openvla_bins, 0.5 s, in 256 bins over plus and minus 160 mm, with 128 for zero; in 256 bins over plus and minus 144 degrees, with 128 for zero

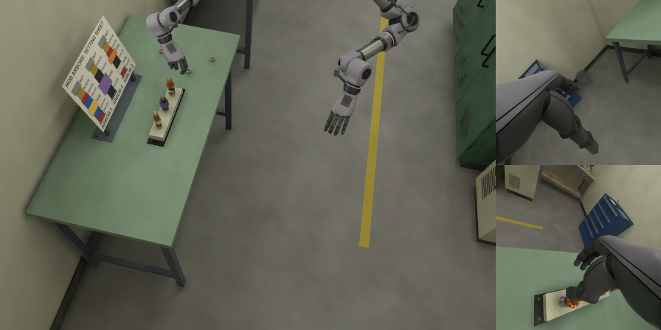R -314 -449 1937, -4 50 87, 65 67 -36, 43, tips 15 17 124, 23 76 125, 5 76 125, -11 40 66, -27 38 59. L 346 -182 1698, -3 50 87, 48 -75 45, 96, tips 15 12 123, 26 -105 124, 5 -106 125, -16 -106 122, -40 -102 103. Base. Camera 1677, 3 -50 -87

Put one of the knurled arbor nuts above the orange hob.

176 61 187 128 122 118 115 128 128 128 128 128 128 128 128 128 128 128 128 128 128 128 128 128 128 128 128 128 255 128 128 128 128 128 128 128 128 128 128 128 128 128 128 128 128 128 128
